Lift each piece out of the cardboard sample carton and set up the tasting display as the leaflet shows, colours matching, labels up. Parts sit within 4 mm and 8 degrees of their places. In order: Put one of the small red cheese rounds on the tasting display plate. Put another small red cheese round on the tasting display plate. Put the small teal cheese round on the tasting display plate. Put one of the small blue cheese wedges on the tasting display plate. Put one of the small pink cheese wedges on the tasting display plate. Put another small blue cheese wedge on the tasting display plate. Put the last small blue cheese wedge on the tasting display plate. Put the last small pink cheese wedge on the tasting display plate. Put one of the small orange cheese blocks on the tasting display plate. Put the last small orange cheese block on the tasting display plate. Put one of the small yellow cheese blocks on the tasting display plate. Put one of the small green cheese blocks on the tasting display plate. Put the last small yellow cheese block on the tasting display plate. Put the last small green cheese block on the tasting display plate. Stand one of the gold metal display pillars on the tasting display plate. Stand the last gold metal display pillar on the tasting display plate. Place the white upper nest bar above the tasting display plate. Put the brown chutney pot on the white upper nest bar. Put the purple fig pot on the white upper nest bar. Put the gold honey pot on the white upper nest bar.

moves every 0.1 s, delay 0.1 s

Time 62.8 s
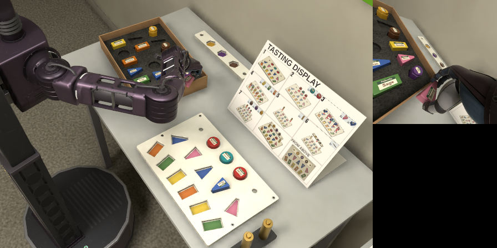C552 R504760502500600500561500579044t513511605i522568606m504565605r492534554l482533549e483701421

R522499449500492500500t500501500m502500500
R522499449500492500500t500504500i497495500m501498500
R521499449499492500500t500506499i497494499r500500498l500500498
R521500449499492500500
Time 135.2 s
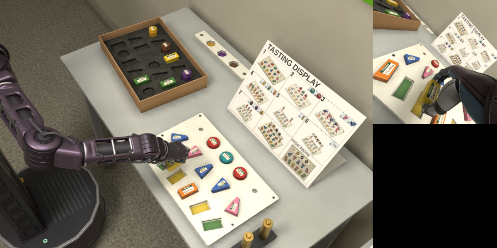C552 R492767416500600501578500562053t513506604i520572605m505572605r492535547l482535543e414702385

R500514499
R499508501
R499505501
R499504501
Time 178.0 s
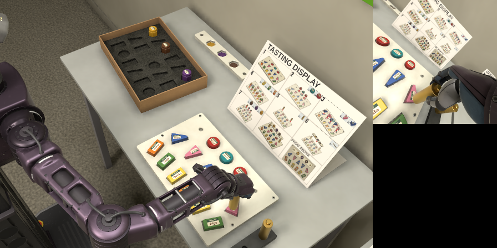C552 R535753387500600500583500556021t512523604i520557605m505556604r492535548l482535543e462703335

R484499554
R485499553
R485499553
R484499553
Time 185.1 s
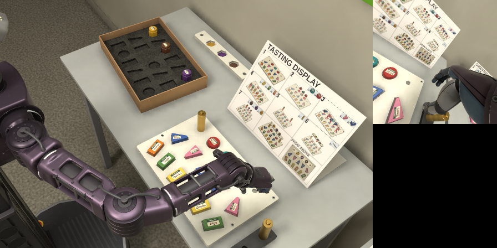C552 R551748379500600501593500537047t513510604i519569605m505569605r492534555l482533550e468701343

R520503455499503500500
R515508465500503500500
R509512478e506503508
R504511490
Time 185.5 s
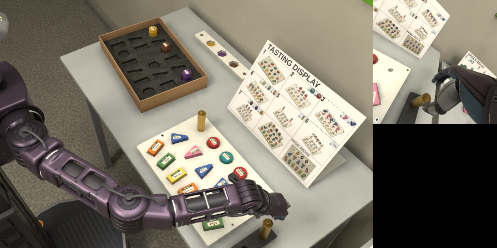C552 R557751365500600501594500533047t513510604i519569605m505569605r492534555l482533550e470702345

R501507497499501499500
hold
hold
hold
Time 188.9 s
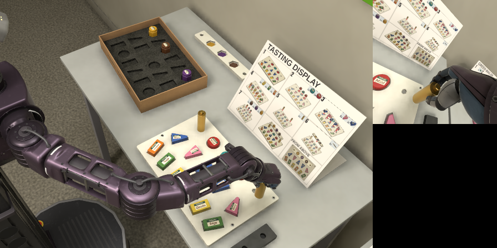C552 R556754396500600500594500533020t513523604i521557605m505554604r492534549l482534544e476703356

R497512515e504497509
R498507505
R498505500t503518494m500493498r499501499l500500499
R498504499
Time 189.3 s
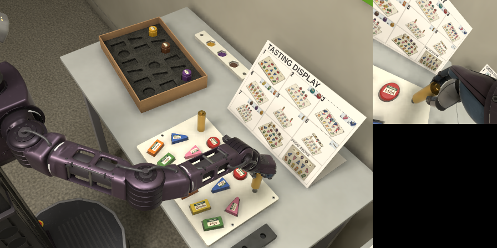C552 R556758401500600500594500533020t513523604i520557605m505554604r492534548l482535543e477702359

R499502500
hold
hold
hold
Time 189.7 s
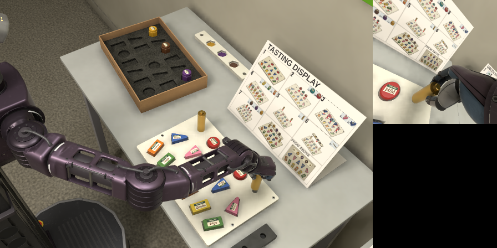C552 R556760401500600500594500533020t513523604i520558605m505554605r491535547l481535543e477703359

R498502498500500499500
R498506497500500498500
R498509498
R498509500
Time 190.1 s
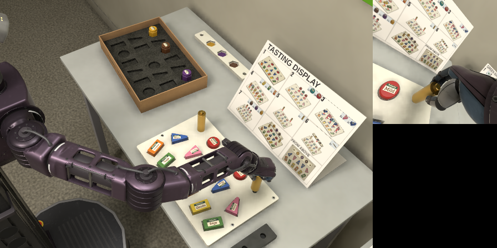C552 R556761400501600500594499533020t513523604i520558605m505554605r491535547l481535543e477703359

R498507501
R498504501
R499501500
hold
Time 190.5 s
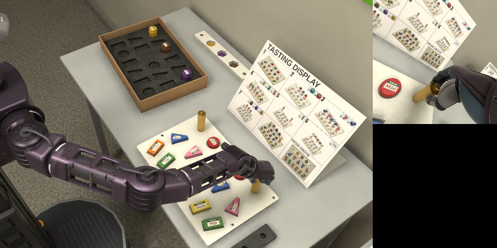C552 R556765400502600500594498533020t513523604i520558605m505554605r491535547l481535543e477705359

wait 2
Rt501509498i499494499m500496499
Rt501500500i500499500m500499500
R498499501t500498500i500502500m500502500
R498497501t500496500i500504500m500504500
R499487500t500490500i500511500m500512500r500500501l500500501
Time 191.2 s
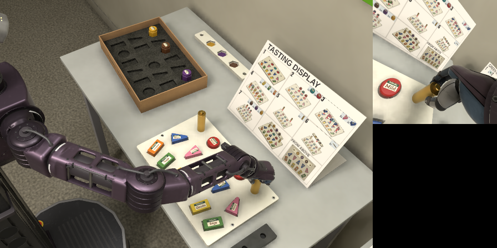C552 R556764400502600500594498533023t513521604i521559605m505555605r491535547l481535543e477705359

R498475502t500477500i500522500m500525500r501498503l501498502
R494466511t500478500m500523500r500499505l501498504
R490463522m500515500l500499503
R485473537500499500500r500500502l500500502
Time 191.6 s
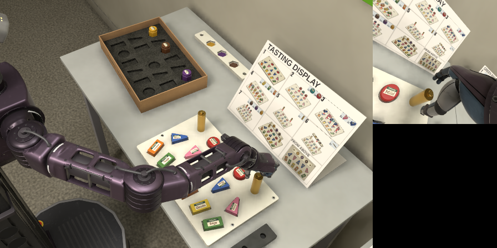C552 R554752404502600500594498533069t513499604i521581605m506580605r491534551l482533546e477700358

R482487547500498500500i499501500r500500502l500501503e506491516
R480496552500498500500e507494520
R479498554500498500500r500500502l500500501e508495525
R479500553500498501500r500500502l500500501e507497527
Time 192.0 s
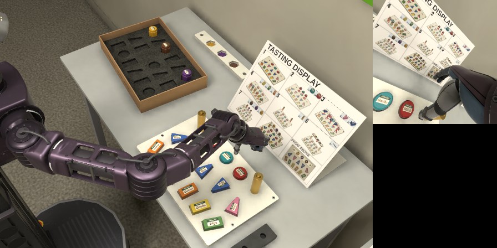C552 R548749422502600500594498535073t513496604i520582605m506581605r492534553l482534549e479698363

R479500552e506497529
R479499553500498500500e506499532
R479499553500498500500r500500501e504498533
R479499553e503497537
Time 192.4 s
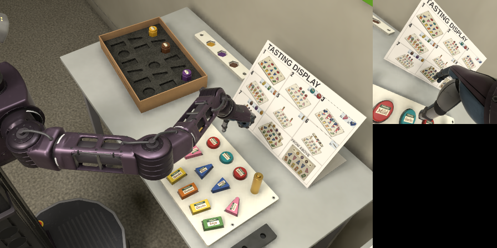C552 R539749446501600500593499538073t513496604i520582605m506581605r492534555l482534549e482697380

R479499552500498501500
R478499553l501499500
R479500552500498500500
R479503551
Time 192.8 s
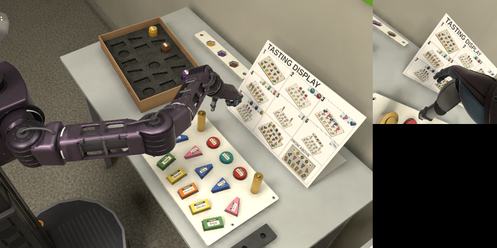C552 R532749465500600500592500539073t513496604i520582605m506581605r492534556l482533549e482696392

R481507548501498500500l500500501
R486512536e493507533
R490516522500499500500
R495511509
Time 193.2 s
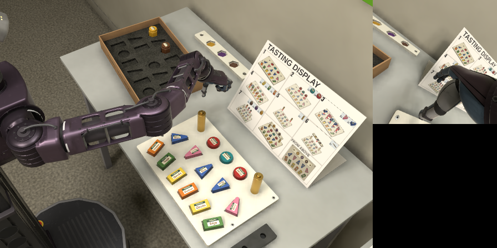C552 R525754483500600500591500542073t513496604i520582605m506581605r492534556l482533550e479699410

hold
R499500500
hold
hold
B503501501
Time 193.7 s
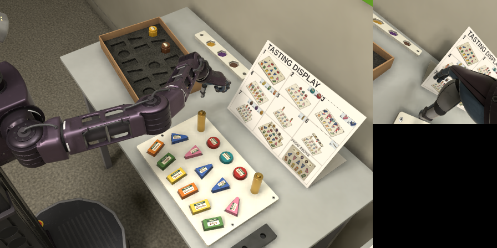C552 R525755484500600500591500542073t513496604i520582605m506581605r492534556l482533550e479700411

B511505505
B523511510
B534516516
B544521520
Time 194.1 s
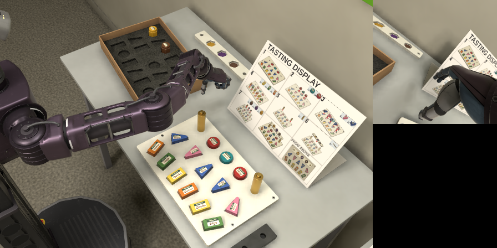C552 R526755492500600500590500543073t513496604i520582605m506581605r492534556l482533550e484700422

B552525523
B557527525
B558527526
B558528527
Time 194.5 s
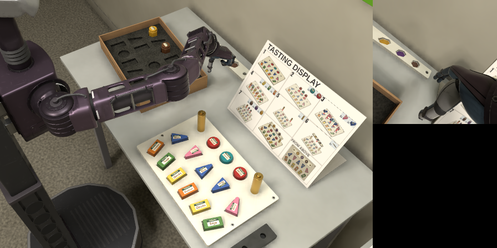C552 R533755525500600500587500550073t513496604i520582605m506581605r492534556l482533550e495700453

B554526525
B548523522
B540518518
B529514513
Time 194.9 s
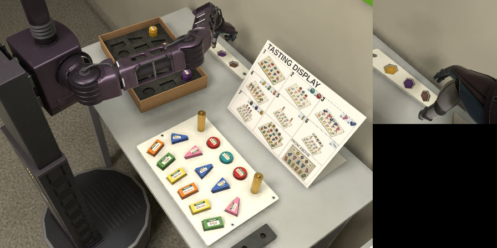C552 R537756555500600500584500555073t513496604i520582605m506581605r492534556l482533550e502700475

B517508507
hold
hold
hold
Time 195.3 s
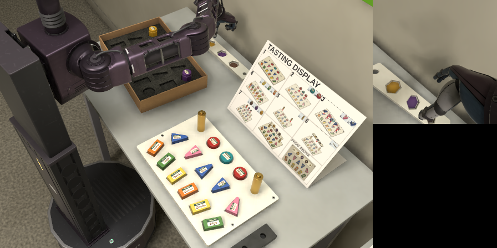C552 R537755567500600500582500557073t513496604i520582605m506581605r492534556l482533550e506700486

hold
hold
hold
hold
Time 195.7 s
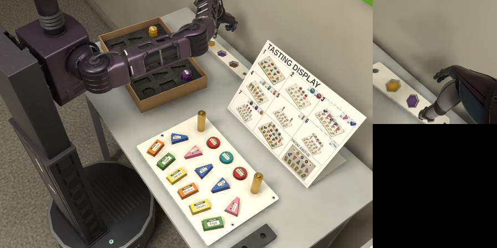C552 R537755566500600500582500557073t513496604i520582605m506581605r492534556l482533550e505700487

hold
R499512499
R500526500
R500535500
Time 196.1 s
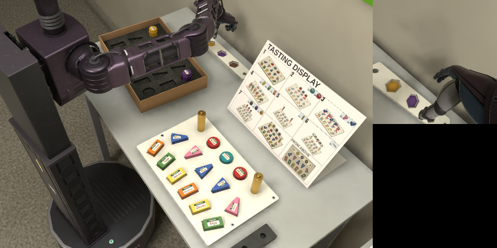C552 R538757566500600500582500557073t513496604i520582605m506581605r492534556l482533550e505701487

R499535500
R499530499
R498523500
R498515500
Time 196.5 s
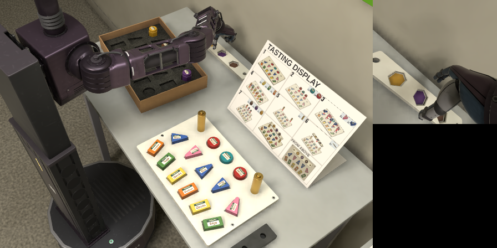C552 R538771566500600500582501557073t513496604i520582605m506581605r492534556l482533550e504710488

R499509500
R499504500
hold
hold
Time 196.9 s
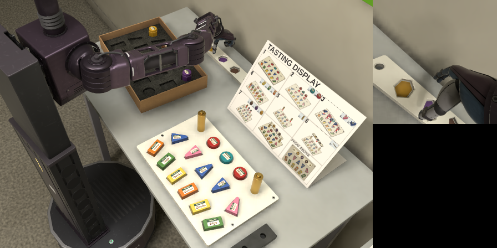C552 R538776566500600500582500557073t513496604i520582605m506581605r492534556l482533550e503713489

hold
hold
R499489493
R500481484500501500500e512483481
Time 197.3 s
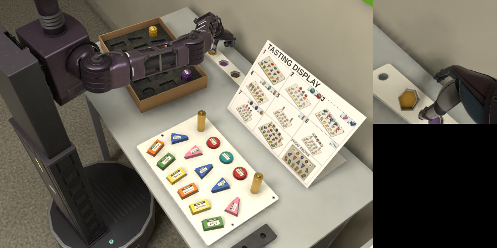C552 R538776566500600500582500557073t513496604i520582605m506581605r492534556l482533550e504712488

R501484474
R501496469500501500500
R501506474500501500500
R500512484500501500500
